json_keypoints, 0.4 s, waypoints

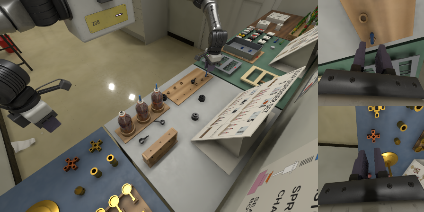R 378 -418 235, 0 0 -100, 97 26 0, 16. L 466 360 75, 0 0 -100, -86 50 0, 23. Base. Camera 789 -329 608, -47 41 -78, 69 73 -3
{"right": {"points": [377.9, -418.3, 354.8, 360.4, -423.0, 234.8, 395.2, -413.7, 234.8]}, "left": {"points": [465.7, 359.3, 194.7, 447.0, 370.4, 74.7, 484.2, 348.7, 74.7]}, "base": [0.0, 0.0, 0.000]}

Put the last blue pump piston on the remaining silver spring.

{"right": {"points": [378.1, -419.0, 355.1, 360.5, -423.7, 235.1, 395.4, -414.4, 235.0]}, "left": {"points": [464.5, 359.3, 166.0, 445.9, 370.7, 46.0, 483.2, 349.1, 45.9]}}
